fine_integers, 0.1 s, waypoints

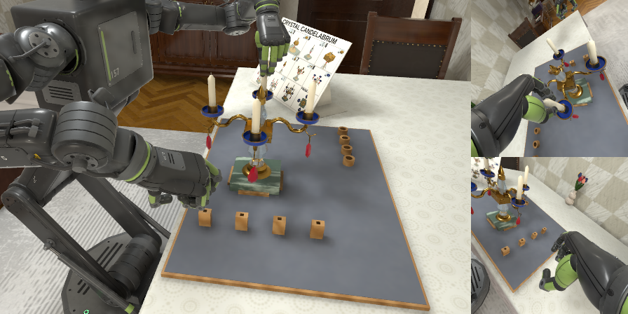R 410 -345 224, -7 26 -96, 83 56 9, 26, tips 16 18 106, 16 75 107, 6 43 74, -10 40 66, -22 39 60. L 423 144 281, 0 -2 -100, -49 87 -1, 9, tips 16 -33 124, 23 -58 125, 6 -57 125, -10 -43 56, -22 -42 51. Base. Camera 624 -777 616, -24 80 -54, 95 30 1
41023,-34497,22370,-13630,-26033,-2985,2598,1629,1833,10632,1627,7515,10736,629,4347,7390,-956,4019,6590,-2153,3908,5975,42285,14436,28136,7964,-30319,257,919,1606,-3333,12427,2338,-5796,12523,645,-5707,12512,-1009,-4338,5587,-2188,-4198,5100,0,0,0

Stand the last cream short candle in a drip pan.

40964,-34486,21717,-13615,-25972,-2994,2634,1535,1842,10589,1623,7518,10731,631,4342,7380,-956,3931,6588,-2143,3907,5979,42235,14511,27623,7952,-30288,210,1715,1592,-2843,12458,2375,-6234,12524,646,-6219,12514,-1020,-4365,5563,-2150,-4197,5101,2,4,-3
